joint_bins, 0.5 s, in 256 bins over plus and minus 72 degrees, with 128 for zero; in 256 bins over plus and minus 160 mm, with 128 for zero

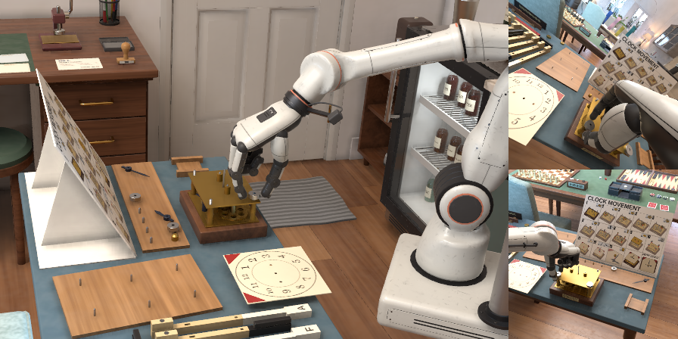R joints -10 -19 128 15 43 -51, 482 158 107, 2 2 -100, 82 57 3, 15, tips 21 41 177, 21 93 178, 9 62 105, -14 57 94, -30 55 84. Torso joints 345. Base. Camera 70 1614 913, 25 -86 -45, -95 -31 7

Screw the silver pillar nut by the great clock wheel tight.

124 131 125 123 127 135 28 128 128 128 128 128 128 128 128 128 128 128 128 128 128 128 128 128 128 128
